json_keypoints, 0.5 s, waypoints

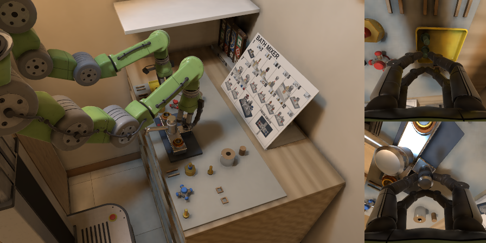R 556 38 91, 0 0 -100, 79 61 0, 23, tips 19 -19 145, 18 20 146, -18 4 140, -18 -5 140. L 543 327 56, 9 10 -99, -1 100 10, 7, tips 19 11 147, 18 -12 147, -18 -6 145, -18 7 145. Base. Camera 280 -682 896, 22 66 -72, 95 -32 0
{"right": {"points": [556.4, 38.2, 210.6, 538.9, 24.8, 90.7, 572.9, 51.2, 90.5], "thumb": [18.7, -18.7, 145.4], "index": [18.4, 20.3, 145.6], "middle": [-18.4, 4.4, 140.1], "ring": [-18.4, -4.9, 140.0]}, "left": {"points": [531.7, 315.4, 174.6, 542.8, 340.9, 57.1, 543.2, 313.7, 54.4], "thumb": [18.7, 11.0, 147.0], "index": [18.4, -12.3, 147.0], "middle": [-18.4, -6.3, 145.4], "ring": [-18.4, 6.6, 145.5]}, "base": [0.0, 0.0, 0.000]}

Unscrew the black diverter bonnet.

{"right": {"points": [563.8, 52.6, 211.4, 563.4, 38.8, 91.3, 563.3, 67.3, 91.4], "thumb": [18.6, 7.2, 134.4], "index": [18.4, -17.8, 126.6], "middle": [-18.4, -15.6, 129.3], "ring": [-18.4, 14.0, 130.1]}, "left": {"points": [531.9, 313.7, 191.9, 543.0, 345.5, 75.0, 543.6, 305.7, 71.0], "thumb": [18.7, 19.7, 146.2], "index": [18.4, -20.1, 146.1], "middle": [-18.4, -17.6, 145.5], "ring": [-18.4, 17.3, 145.6]}, "base": [0.0, 0.1, 0.000]}
